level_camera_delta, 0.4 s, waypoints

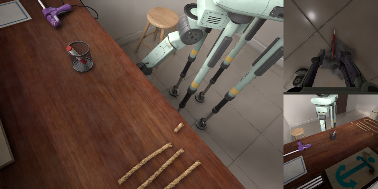R 241 1212 416, 0 100 -3, -100 0 4, 34. Camera 1312, 8 84 54, 100 -10 0

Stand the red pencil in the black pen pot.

R491523484497505500505
